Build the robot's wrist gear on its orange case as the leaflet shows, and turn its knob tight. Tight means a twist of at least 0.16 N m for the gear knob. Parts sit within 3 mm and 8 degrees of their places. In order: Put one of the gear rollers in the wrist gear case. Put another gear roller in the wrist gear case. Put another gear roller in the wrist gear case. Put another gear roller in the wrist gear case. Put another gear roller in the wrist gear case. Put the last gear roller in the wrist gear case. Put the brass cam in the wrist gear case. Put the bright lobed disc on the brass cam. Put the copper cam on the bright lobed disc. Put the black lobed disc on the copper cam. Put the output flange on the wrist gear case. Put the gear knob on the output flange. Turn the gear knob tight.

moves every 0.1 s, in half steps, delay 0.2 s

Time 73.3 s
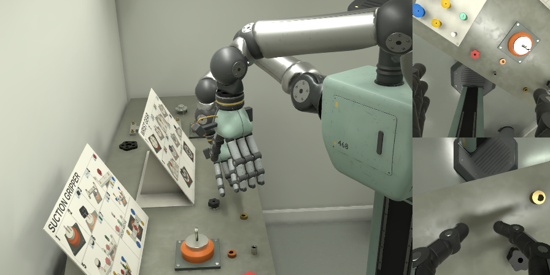C524 R515690582535592485480491402029t500475645i523603629m500523647r477603629e529597650 L509625485500600500448500586126t500576645i523426647m500426647r477426647e586546462

R506498466e475566491
R505498482500502500500e487514494
R506498483e488488492
R506498483e488476490
R505498484498502499500e491468487
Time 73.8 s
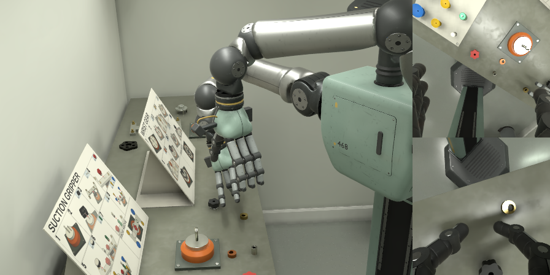C524 R517690571536592483476491403029t500475645i523603629m500523647r477603629e522610648 L508624485500600500448500586126t500576645i523426647m500426647r477426647e586545462

R503498485e493468486
R503498485500502500500e490470486
R504498486e488474485
R504498486e488478485
R504498483498502499500
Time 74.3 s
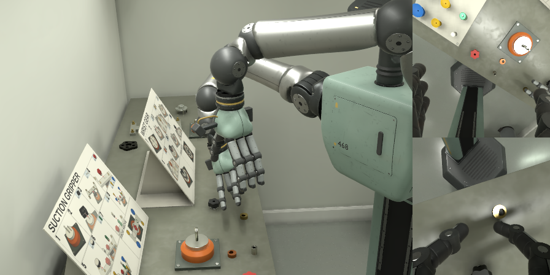C524 R517690567537591482475491403029t500475645i523603629m500523647r477603629e519602644 L509624485500600500448500586126t500576645i523426647m500426647r477426647e586546462

R505498484
R504498486500502500500
R504498486
R504498486500502500500
R504498486
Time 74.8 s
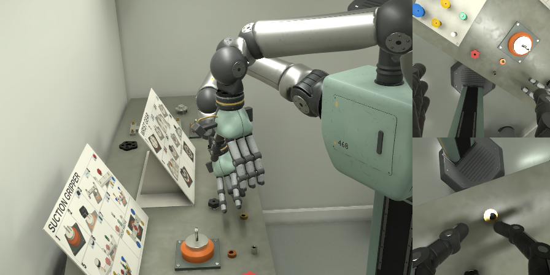C524 R518690563537591482474491404029t500475645i523603629m500523647r477603629e517597641 L509624485500600500448500586126t500576645i523426647m500426647r477426647e586545462

R505498484
R505500477499502497500
R508500439499506497500
R514500397500510496500
R518500376502512494500
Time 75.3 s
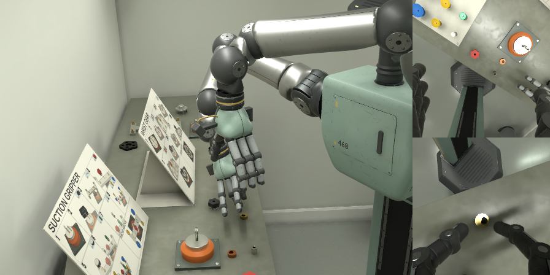C524 R518690557538591481472492404029t500475645i523603629m500523647r477603629e511591632 L509624485500600500448500586126t500576645i523426647m500426647r477426647e586545462

R518502372500512493500
R517500380497512493500
R517500392496512495500
R513498413498510496500
R511498435499508497500
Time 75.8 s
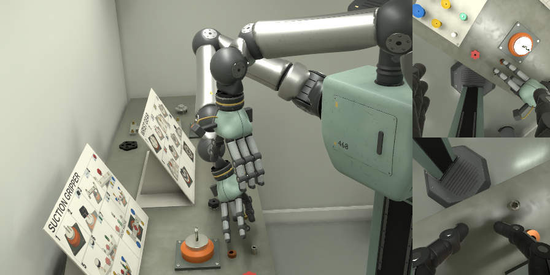C524 R521691527541589479463495407029t500475645i523603629m500523647r477603629e498584607 L508625485500600500448500586126t500576645i523426647m500426647r477426647e586545462

R507498467
R504498491498502499500
hold
hold
hold
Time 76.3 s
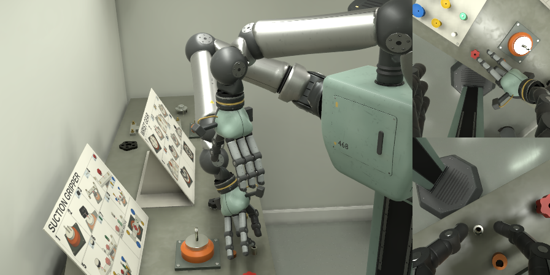C524 R523691513542588476458496409029t500475645i523603629m500523647r477603629e495584595 L509624485500600500448500586126t500576645i523426647m500426647r477426647e586545462

hold
R501500498
R500500500
hold
hold
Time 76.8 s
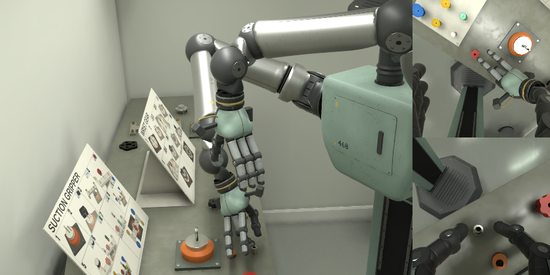C524 R523691513542587476458496409029t500475645i523603629m500523647r477603629e495584595 L509624485500600500448500586126t500576645i523426647m500426647r477426647e586545462

hold
hold
R501518503500496500500
R500538507500492500500t500501500m500498500
R500542504m500499500
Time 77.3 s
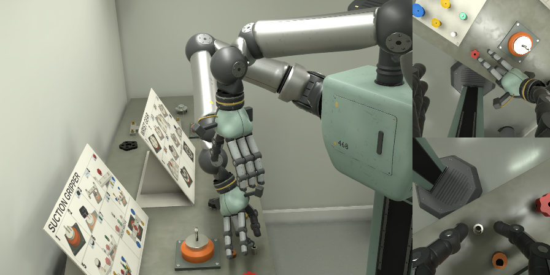C524 R523693514543587477459495409029t500475645i523603629m500523647r477603629e494585594 L509624485500600500448500586126t500576645i523426647m500426647r477426647e586545462

R502532501t500504499i500497503m500494498r500497503
R502520501t500501500i500499500m500499500r500499500
Rt500504500m500496500
R503500499t500506501i500501499m500494501r500501499
Rt500510500
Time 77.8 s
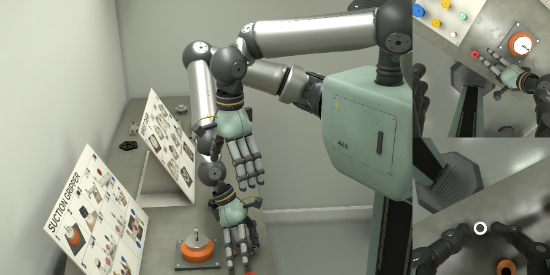C524 R523701515543587478461496408024t500478645i523600632m500519646r477600632e492589591 L509624485500600500448500586126t500576645i523426647m500426647r477426647e586545462

Rt500505500
Rt500505500m500496500
Rt500502499i500502498m500496498r500501499
Rt500505498i500499501m500491496r500499501
R503496499t500506497i500495504m500489495r500495504
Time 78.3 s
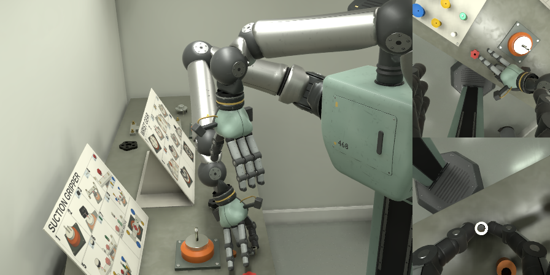C524 R523701515543587477461496408012t500484645i523601631m500514647r477601631e492589591 L509624485500600500448500586126t500576645i523426647m500426647r477426647e586545462

R503476499499498502500t500507497i500492506r500493506
R502454504501494503500i500493506m500490497r500493506e510478518
R497436519501490503500t500506498i500493505r500494505e519466529
R492430538500486504500i500493504r500495504e526458541
R482446569500482507500i500494504m500490496e530466560
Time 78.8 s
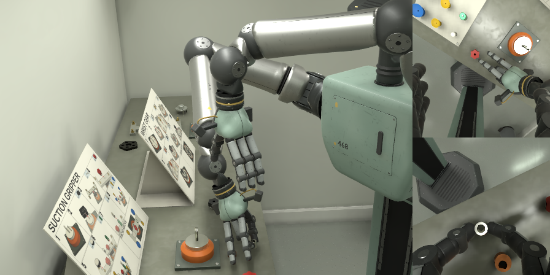C524 R522692516543588479465495406010t500485645i523592638m500513646r477593637e495584595 L509625485500600500448500586126t500576645i523426647m500426647r477426647e586545462

R472468596503480507500i500494503
R467486610501478506500i500494503r500499501
R467496614501476506500
R469500615503476507500i500495502
R466498616504476505500i500495502
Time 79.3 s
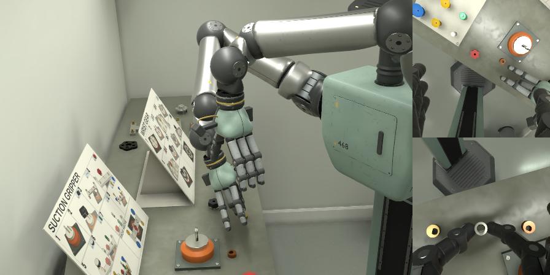C524 R515684542541590486484493402010t500485645i523583643m500513646r477588640e505579616 L509624485500600500448500586126t500576645i523426647m500426647r477426647e586545462

R468498617504476505500
R468500617504478505500
R467500619504478505500
R468498620504476505500
R471498619504476505500e532480521
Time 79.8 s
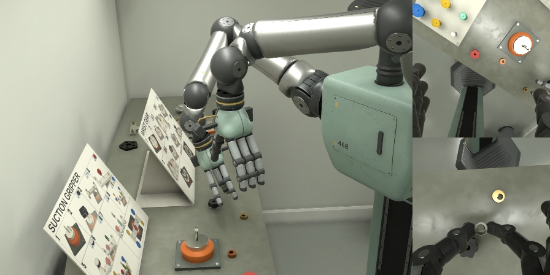C524 R505684574539592495505493400010t500485645i523578645m500513646r477589640e516580632 L509624485500600500448500586126t500576645i523426647m500426647r477426647e586545462

R475498617505476503500e528464504
R477498621505476503500e526464500
R479498622503476502500
R480496623503476502500
R484498625505476503500
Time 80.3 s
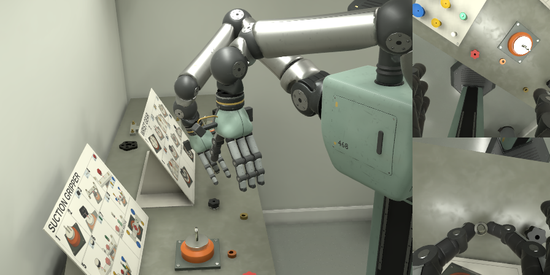C524 R499684606537593504527494404010t500485645i523578645m500513646r477589640e525574636 L509624485500600500448499586126t500576645i523426647m500426647r477426647e586545462

R488498623506476502500
R490496622504476500500
R493496622504478500500
R496496621504478500500e501490491
R500498621504476500500e497494491
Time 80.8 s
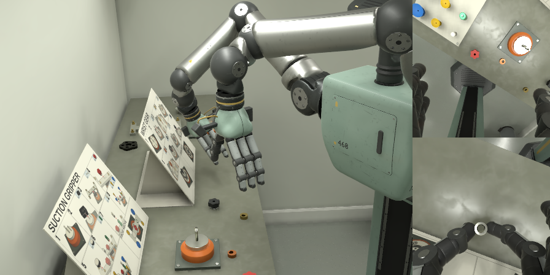C524 R495685637535593513545496411010t500485645i523578645m500513646r477589640e529570636 L509624485500600500448500586126t500576645i523426647m500426647r477426647e586545462

R503498621504476500500
R505496622506478499500
R508496621506478499500
R509498620504476498500
R509498620504476498500
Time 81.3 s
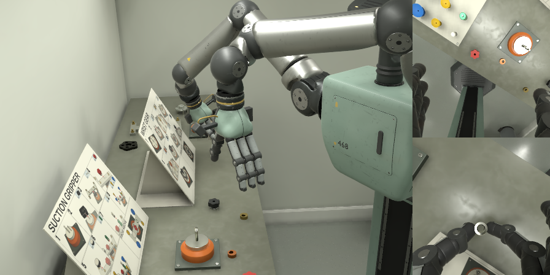C524 R496685674532592523565497424010t500485645i523578645m500513646r477589640e529569636 L509624485500600500448500586126t500576645i523426647m500426647r477426647e586545462

R510498618504478498500
R511498619505478496500
R511498619507478497500
R511500619507478497500
R510500614505478496500
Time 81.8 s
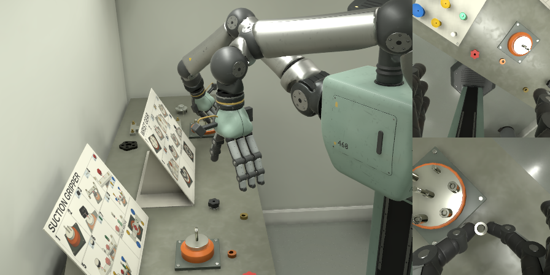C524 R498685707529590532579496439010t500485645i523578645m500513646r477589640e526577639 L509624485500600500448500586126t500576645i523426647m500426647r477426647e586545462

R508502598503482495500
R508512569504486498500
R507524540503490499500
R505516515503494499500
R503504502
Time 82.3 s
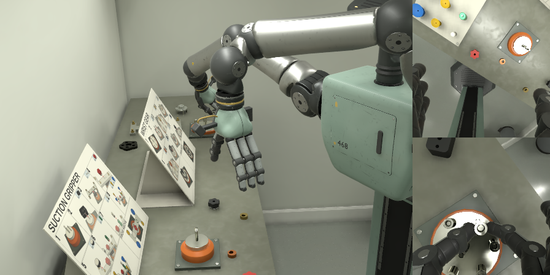C524 R500688731527588539588494452010t500485645i523578645m500513646r477589640e523591644 L509624485500600500448500586126t500576645i523426647m500426647r477426647e586545462

hold
hold
hold
R501500498
R499504497
R502504497
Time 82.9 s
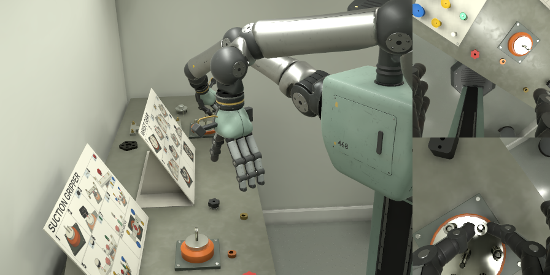C524 R500689731527588540588494453010t500485645i523578645m500513646r477589640e523591644 L509624485500600500448500586126t500576645i523426647m500426647r477426647e586545462

R504504498
R504504498
hold
R504498500
R504500500
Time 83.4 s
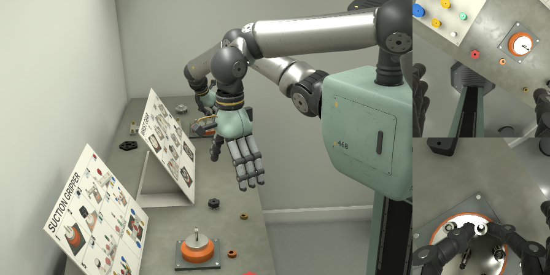C524 R499691731527588540588495453010t500485645i523578645m500513646r477589640e523593644 L509624485500600500448500586126t500576645i523426647m500426647r477426647e586545462

R503504499
R503506499
R503508499
R501508498
R501508498
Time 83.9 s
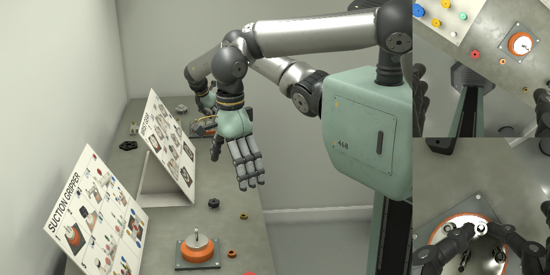C524 R500692731527588540588494453010t500485645i523578645m500513646r477589640e523594645 L509624485500600500448500586126t500576645i523426647m500426647r477426647e586545462

R503508499
R503508499
R504508498
hold
hold
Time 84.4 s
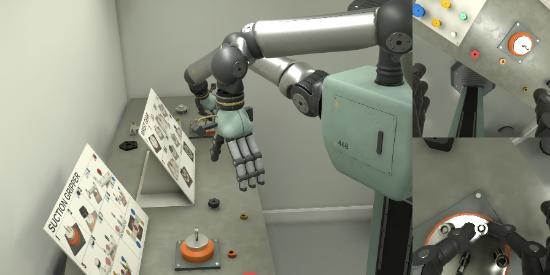C524 R500695731527588540588494453010t500485645i523578645m500513646r477589640e522596645 L509624485500600500448500586126t500576645i523426647m500426647r477426647e586546462

R503498499
hold
hold
Rt500504498m500492497
Rt500501499m500497499
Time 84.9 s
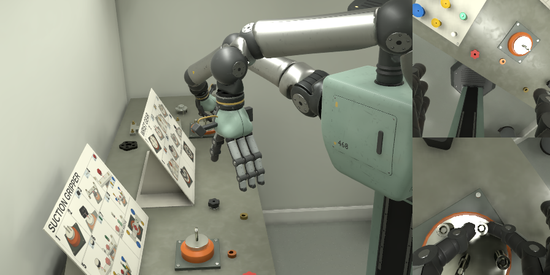C524 R499695731527588540588495453013t500484645i523578645m500515647r477589640e522596645 L509624485500600500448500586126t500576645i523426647m500426647r477426647e586545462

Rt500499500m500501500
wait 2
R504498498t500499500m500500499
Rt500497500m500502500
Rt500494500m500505500
Rt500496500m500504500
Rt500497500i500511494r500506496
Ri500517491r500507495
R504494498r500507495
R504474498i500512491r500506495
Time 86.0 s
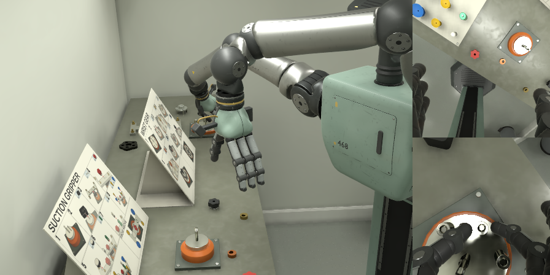C524 R499696731527588540588495453022t500479645i523583642m500520646r477591639e522596645 L509624485500600500448500586126t500576645i523426647m500426647r477426647e586545462

R505454492499500502500t500498500i500509493m500502500r500505496
R511448464496498502500t500494500i500507494m500506500
R521452435493496503500t500494500i500505496r500504497
R526470407492496502500r500504496
R529488388492496502500t500497500i500502498r500504496
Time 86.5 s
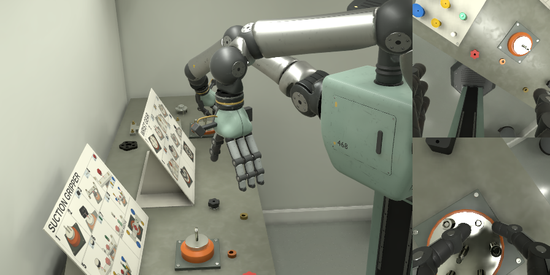C524 R500688728526588539589495454026t500477645i523601630m500522646r477598634e524587643 L508624485500600500448500586126t500576645i523426647m500426647r477426647e586545462

R529498381492496502500
R530500379489496502500
R531500377489496502500i500502498
R531498375489496502500
R528496375491496503500
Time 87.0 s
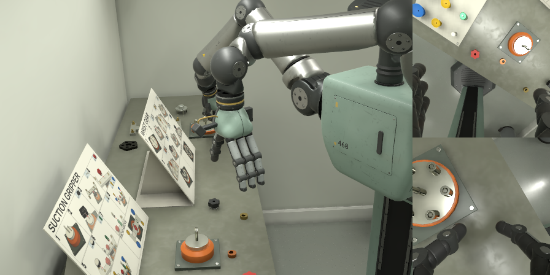C524 R507685694521592533591494459035t500472645i523601631m500526646r477599633e537562636 L509624485500600500448500586126t500576645i523426647m500426647r477426647e586546462

R525498376491496503500
R522500376489496502500
R519500374489496502500e541500521
R514498374489496502500e552526552
R511498376491496503500e531530544
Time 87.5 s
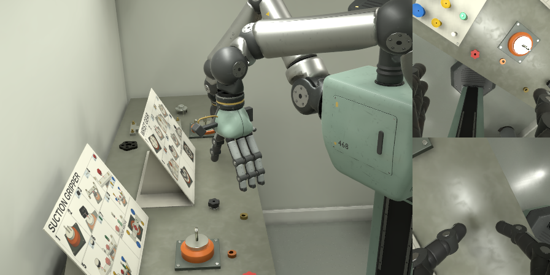C524 R513684660517595526593493463035t500472645i523601631m500526646r477599633e548555634 L509624485500600500448500586126t500576645i523426647m500426647r477426647e586546462

R507498378491496503500e506536535
R503498373491494503500e486538529
R498500373491494503500e464534515
R494500373491496503500
R491498373491496503500
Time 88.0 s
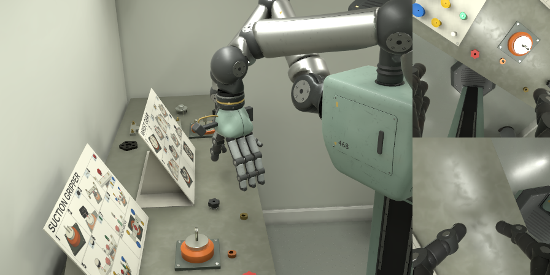C524 R514684625512598519595495469035t500472645i523601631m500526646r477599633e549563643 L509624485500600500448500586126t500576645i523426647m500426647r477426647e585545462

R488498378491496503500
R484500380491494503500e415540476
R481498381491494503500e413526458
R480498380491496503500e418506438
R477498381491496506500e429486419
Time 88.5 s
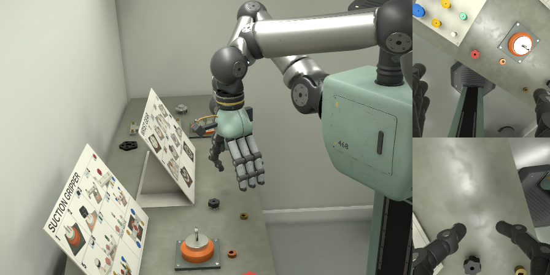C524 R510684592508599512596496473035t500472645i523601631m500526646r477599633e528572637 L509624485500600500448500586126t500576645i523426647m500426647r477426647e586545462

R476496378491494506500e437474405
R477496376490494505500e444474398
R478500379490494505500e449488405
R479504389490494505500e452510419
R484518421492496505500e457530449
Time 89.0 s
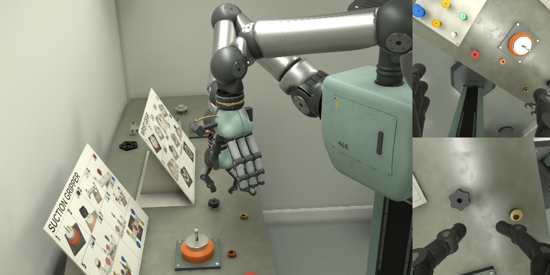C524 R503684559503600505597498477035t500472645i523601631m500526646r477599633e510567611 L509624485500600500448500586126t500576645i523426647m500426647r477426647e586545462

R492534457493496503500e462542473
R498528484e477532492
R500510496e491514499
hold
R504496498499500502500
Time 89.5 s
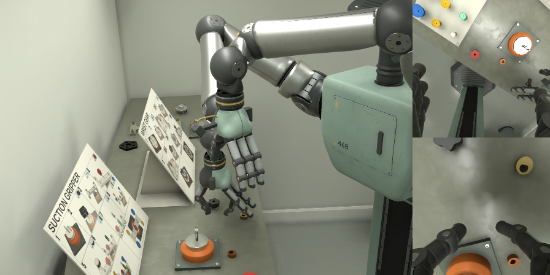C524 R500690544501600501598499481035t500472645i523601631m500526646r477599633e502574604 L508624485500600500448500586126t500576645i523426647m500426647r477426647e586545462

R504498498
hold
B497497504
B490491513
B481484525
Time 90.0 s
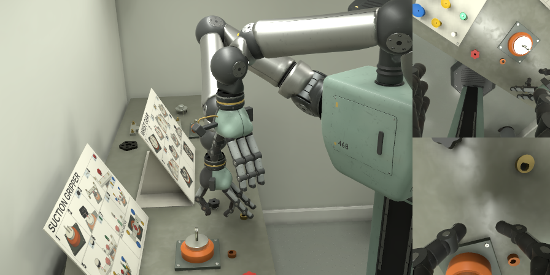C524 R500690544501600500598499481035t500472645i523601631m500526646r477599633e502574604 L509624485500600500448500586126t500576645i523426647m500426647r477426647e586545462

B472477536
R506496506 B466471545
B460466552
B456461559
B453458563
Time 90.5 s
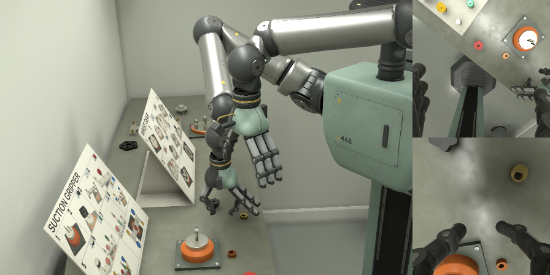C524 R505690546500600500600500493035t500472645i523601631m500526646r477599633e500574607 L522624489499600500438499578126t500576645i523426647m500426647r477426647e603545478

B452457565
B451456566
B453457564
B456460561
B461465554
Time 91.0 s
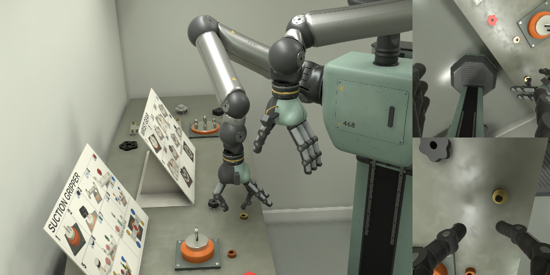C524 R515690552500600500598500518035t500472645i523601631m500526646r477599633e495574609 L544624501500600500421499561126t500576645i523426647m500426647r477426647e626545510

B465469547
B471475539
B478482529
B486489518
hold
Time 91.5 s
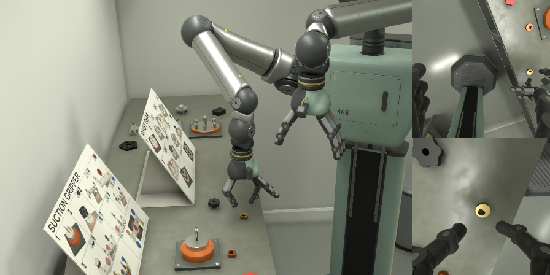C524 R520690558501600500594499535035t500472645i523601631m500526646r477599633e491574610 L559624512500600500411500545126t500576645i523426647m500426647r477426647e637546534

hold
R502504497 B500500500
R498524499500498500500
R496544502t500501500i500502498m500499500
R498550503500498500500t500502500m500497500
